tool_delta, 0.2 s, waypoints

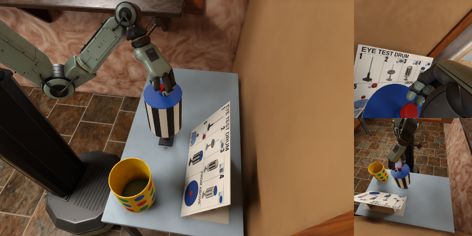R -62 582 582, 0 100 -1, 62 -1 -78, 40, tips 20 27 148, 31 86 150, 9 85 150, -13 49 79. Camera 1715, -1 80 60, 100 1 0

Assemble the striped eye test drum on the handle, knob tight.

R501500501500500488499t500500500i500500500m500500500r500500500
